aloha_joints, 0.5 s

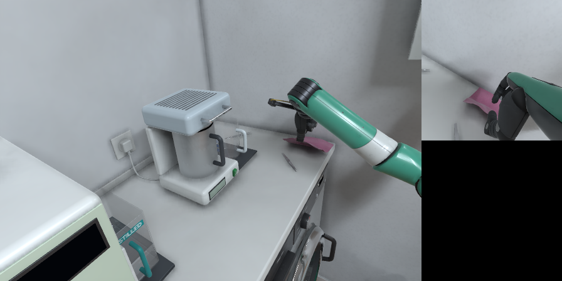R joints 3 14 109 -47 -108 67, 586 -174 73, 7 -13 -99, 1 -99 13, 10, tips 24 37 133, 26 80 136, 9 54 93. Camera 341 646 523, 57 -67 -47, -80 -59 -12
[0.044, 0.238, 1.905, -0.822, -1.881, 1.164, 0.09, 0.024, 0.037, 0.133, 0.026, 0.080, 0.136, 0.009, 0.054, 0.093]

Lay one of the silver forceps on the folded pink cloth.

[0.084, 0.206, 2.042, -0.659, -1.817, 0.959, 0.09, 0.024, 0.037, 0.133, 0.026, 0.080, 0.136, 0.009, 0.054, 0.093]
